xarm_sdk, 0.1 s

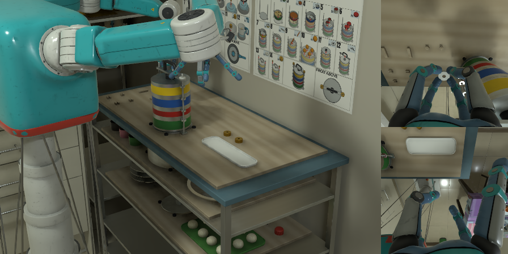R 366 -334 290, 0 0 -100, -77 -64 0, 31, tips 0 -22 123, 96 0 109, 0 22 123, -90 0 114. L 577 130 170, 1 1 -100, 64 -76 0, 18, tips 0 15 122, 16 0 122, 0 -17 123, -15 0 122. Base. Camera -493 -1446 750, 54 74 -39, 80 -60 -2
right.set_servo_cartesian([365.9, -334.3, 290.1, 180.0, -0.2, -49.9])
right.set_gripper_position(206)
right.move_thumb(0.0, -21.9, 123.5)
right.move_index(96.1, 0.0, 108.7)
right.move_middle(0.0, 22.1, 123.0)
right.move_ring(-90.3, 0.0, 113.6)
left.set_servo_cartesian([576.7, 130.2, 169.6, -179.8, -0.8, 40.2])
left.set_gripper_position(123)
left.move_thumb(0.0, 14.7, 122.4)
left.move_index(15.9, 0.0, 122.5)
left.move_middle(0.0, -17.0, 122.6)
left.move_ring(-15.5, 0.0, 122.5)
base.move(0.0, 0.0, 0.0)

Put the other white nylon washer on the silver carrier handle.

right.set_servo_cartesian([365.7, -334.1, 290.2, 179.9, -0.3, -49.9])
right.set_gripper_position(208)
right.move_thumb(0.0, -21.3, 123.3)
right.move_index(95.3, 0.0, 109.3)
right.move_middle(0.0, 22.9, 123.7)
right.move_ring(-93.9, 0.0, 110.3)
left.set_servo_cartesian([565.9, 124.3, 220.5, -179.9, -0.2, 40.2])
left.set_gripper_position(23)
left.move_thumb(0.0, 11.2, 121.0)
left.move_index(9.8, 0.0, 120.3)
left.move_middle(0.0, -11.3, 120.5)
left.move_ring(-10.2, 0.0, 120.1)
